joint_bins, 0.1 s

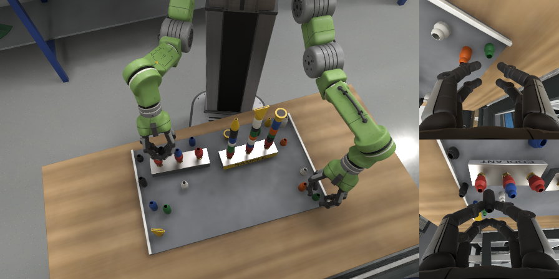R joints 8 -17 58 81 147 124 25, 543 -219 161, 39 12 -91, -30 95 0, 10, tips 19 -13 145, 18 14 146, -18 5 145, -18 -5 145. L joints 18 7 41 54 56 -110 -112, 610 274 76, 30 -27 -91, 68 73 0, 28, tips 18 22 146, 18 -22 146, -18 -21 146, -18 21 147. Torso joints 760. Base. Camera 902 -55 992, -45 -3 -89, -8 100 1

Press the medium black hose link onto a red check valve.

133 132 127 124 132 129 125 0 128 128 128 128 128 128 128 128 128 128 128 128 128 128 128 128 128 128 128 56 128 128 128 128 128 128 128 128 128 128 128 128 128 128 128 128
